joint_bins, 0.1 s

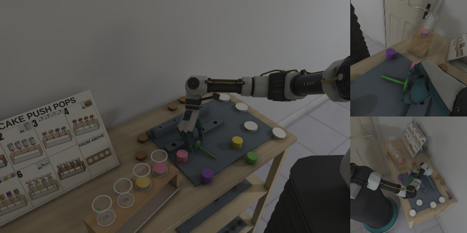R joints 4 53 78 94 -86 -57, 335 -432 38, -29 23 -93, 62 78 0, 36, tips 15 11 124, 15 83 126, 7 43 74, -10 40 66, -21 39 59. Torso joints 459. Base. Camera 446 299 803, -3 -76 -65, -100 3 1

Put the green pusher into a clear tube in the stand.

128 128 127 128 128 128 97 128 128 128 128 128 128 128 128 128 128 128 128 128 128 128 128 128 128 128
